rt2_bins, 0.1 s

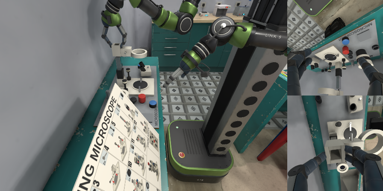R 581 -2 1058, -5 0 -100, -100 -1 5, 37, tips 0 -26 144, 12 27 146, -12 27 146. L 294 167 962, 38 -32 -87, 64 77 0, 109, tips 0 64 146, 12 -63 147, -12 -62 147. Base. Camera 394 696 1279, 6 -78 -62, -100 -6 -2

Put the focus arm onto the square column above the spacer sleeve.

0 128 128 126 128 128 128 210 128 128 128 128 128 128 128 128 128 128 128 128 128 128 128 34 128 128 128 128 128 128 128 128 128 128 128 128
